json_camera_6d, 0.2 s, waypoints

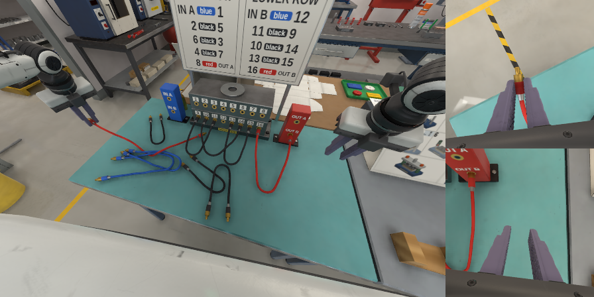R 341 13 445, 13 39 91, 90 34 -27, 30. L -530 -112 600, -25 46 85, 57 -64 51, 15. Base. Head 10 52. Camera 1367, 0 -62 -79
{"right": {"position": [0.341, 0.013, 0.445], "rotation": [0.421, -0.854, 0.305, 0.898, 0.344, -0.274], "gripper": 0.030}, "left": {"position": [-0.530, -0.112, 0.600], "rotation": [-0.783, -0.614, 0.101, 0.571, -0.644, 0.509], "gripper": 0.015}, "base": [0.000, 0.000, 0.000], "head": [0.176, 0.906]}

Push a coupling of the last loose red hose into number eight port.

{"right": {"position": [0.341, 0.013, 0.445], "rotation": [0.421, -0.854, 0.305, 0.898, 0.344, -0.275], "gripper": 0.030}, "left": {"position": [-0.548, -0.112, 0.603], "rotation": [-0.805, -0.590, 0.060, 0.527, -0.666, 0.528], "gripper": 0.000}, "base": [0.000, 0.000, 0.000], "head": [0.175, 0.905]}
